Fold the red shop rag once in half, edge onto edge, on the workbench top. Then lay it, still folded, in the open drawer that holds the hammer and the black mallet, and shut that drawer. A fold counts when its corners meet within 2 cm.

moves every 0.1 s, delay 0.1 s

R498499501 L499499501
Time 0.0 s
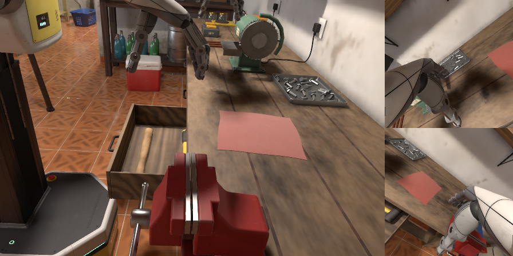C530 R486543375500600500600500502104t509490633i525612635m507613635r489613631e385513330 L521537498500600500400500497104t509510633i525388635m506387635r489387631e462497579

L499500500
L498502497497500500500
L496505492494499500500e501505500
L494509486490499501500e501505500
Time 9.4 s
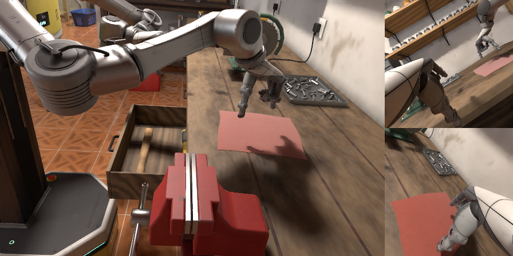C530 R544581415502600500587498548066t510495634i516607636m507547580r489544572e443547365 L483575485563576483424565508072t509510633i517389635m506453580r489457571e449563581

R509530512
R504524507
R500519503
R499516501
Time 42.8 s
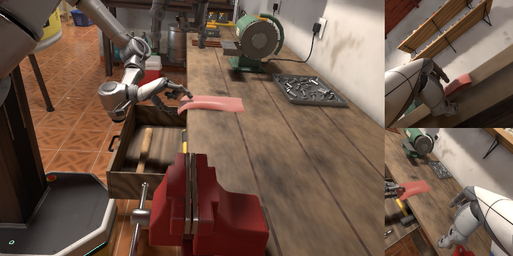C530 R491535391501600500590500544057t510501634i516601635m507547580r489543571e414542341 L496601459586550502450586498037t513486634i516412635m507453580r489456571e441586545

L502496501t501495500i500505500
L498494501t501492500i500505500
L497494501t501492500i500506500
L496494501t501492500
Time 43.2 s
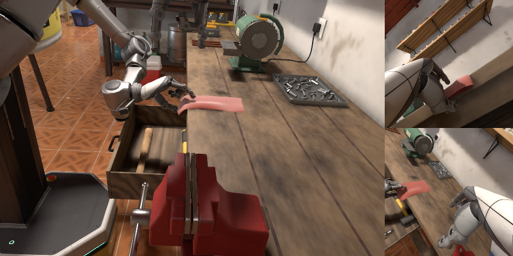C530 R491535391501600500590500544057t510501634i516601635m507547580r489543571e414542341 L498599459586550501450586498025t514478634i516419635m507453580r489456571e443585545

L495494500t501493500i500505500
L494495500t501492500i500507500
L494496500t501492500i500509500
L494497501t501492500i500511500
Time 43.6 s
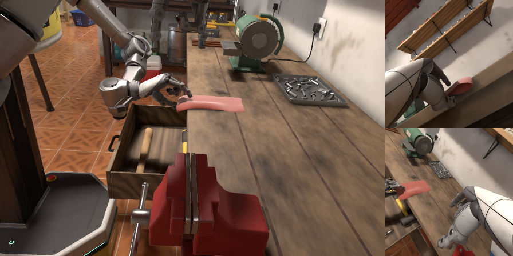C530 R491536391501600500590500544057t510501634i516601635m507547580r489543571e414542341 L496597459586550501450586498014t515469634i516426635m507453580r489456571e443585545

L494498501t500498500i500505500
Lt500498500i500505500
L497499501t501497500i501505500
Li501505500
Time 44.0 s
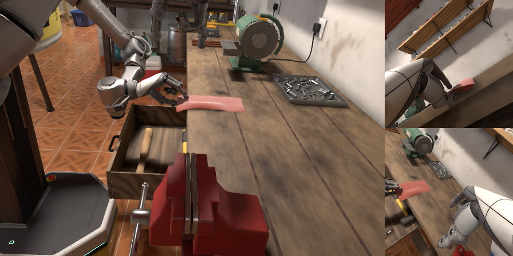C530 R491536391501600500590500544057t510501634i516601635m507547580r489543571e414542341 L495597459586550501450586498005t516465634i517434636m507453580r489456571e442585545

Lt501496500i501506500
Lt500497500i500505500
Lt500497501i500506500
Lt501496500i501506499
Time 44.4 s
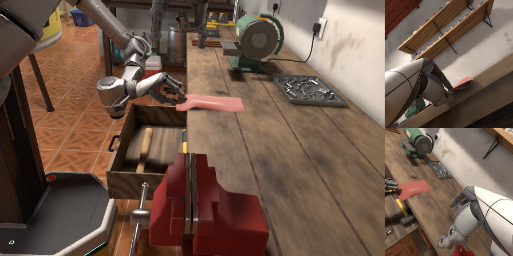C530 R491536391501600500590500544057t510501634i516601635m507547580r489543571e414542341 L494597459586550501450586498000t517460634i517441636m507453580r489456571e442585545

Lt501495500i501507498
Lt501494499i501507498
Lt500497499i500503499
Lt501490497i502510497m500500498r500500499
Lt502484494i503517494m500500496r500500497
Lt502480493i503521492
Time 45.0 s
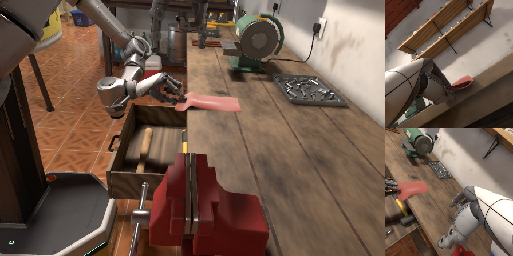C530 R491536391501600500590500544057t510501634i516601635m507547580r489543571e414542341 L494597459586550501450586498000t517460635i518443636m507453579r489456571e442585545

Lt502479492i503520492m500500497r500500497
Lt502479492m500500497r500500497
Lt503477492i499519491m500500497r500500497
Lt503477492m500500497r500500497
